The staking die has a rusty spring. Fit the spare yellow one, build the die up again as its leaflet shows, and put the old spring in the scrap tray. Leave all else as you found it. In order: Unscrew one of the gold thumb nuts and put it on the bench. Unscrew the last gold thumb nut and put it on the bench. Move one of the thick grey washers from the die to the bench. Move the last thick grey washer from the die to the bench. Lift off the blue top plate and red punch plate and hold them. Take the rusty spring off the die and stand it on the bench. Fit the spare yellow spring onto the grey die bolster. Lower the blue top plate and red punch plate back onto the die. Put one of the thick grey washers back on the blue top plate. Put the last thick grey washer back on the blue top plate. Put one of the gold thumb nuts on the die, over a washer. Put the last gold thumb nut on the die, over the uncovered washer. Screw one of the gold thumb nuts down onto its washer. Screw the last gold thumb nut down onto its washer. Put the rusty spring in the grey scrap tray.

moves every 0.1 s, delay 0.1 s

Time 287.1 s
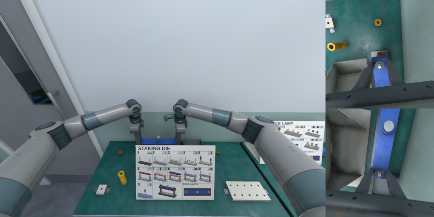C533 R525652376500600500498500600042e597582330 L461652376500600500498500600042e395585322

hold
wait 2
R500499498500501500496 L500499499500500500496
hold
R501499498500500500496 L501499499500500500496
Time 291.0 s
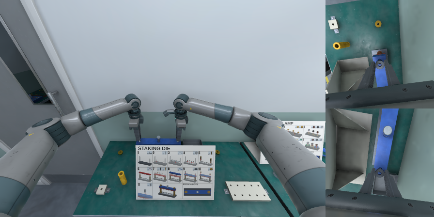C533 R525643375500600500499500600029e598577330 L461643376500600500498500600029e395581322

R521487503 L487490500
R533490503 L480491501
R544494503 L473494501
R551497502 L470497500
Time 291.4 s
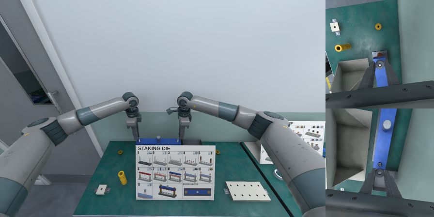C533 R532640377500600500499500600029e603576329 L457641376500600500498500600029e392579321

R555500501 L467500501
R557502500 L467502501
R557502500500500500500 L469505502
R556502501 L472509502
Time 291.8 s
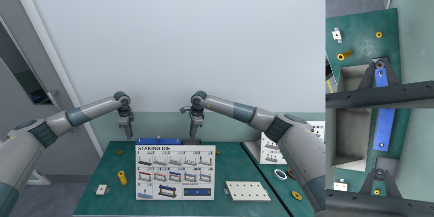C533 R553640378500600500498500600029e619575321 L445641377500600500498500600029e383579316

R555501501 L479515501
R555502501 L484521500
R555502502 L491527499e499510496
R553504502 L494530499
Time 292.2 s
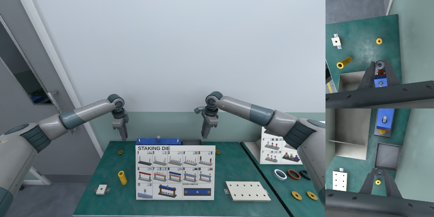C533 R570641379500600500498500600029e627575315 L438646378500600500498500600029e381581314

R546510503 L497532498
R536519503 L498534498
R524531502 L499534499
R514542500 L499536499
